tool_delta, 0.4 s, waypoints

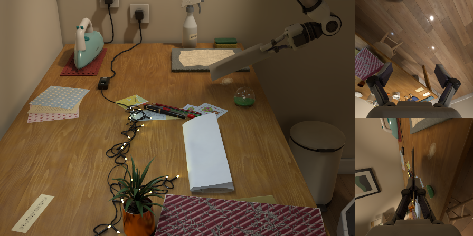R 298 477 1360, -91 41 -2, 41 91 1, 1. L 597 268 480, 0 100 0, 72 0 -70, 96. Camera 1366, 0 48 88, 100 0 0

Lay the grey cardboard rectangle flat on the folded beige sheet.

R381447563505459483499 L499500501
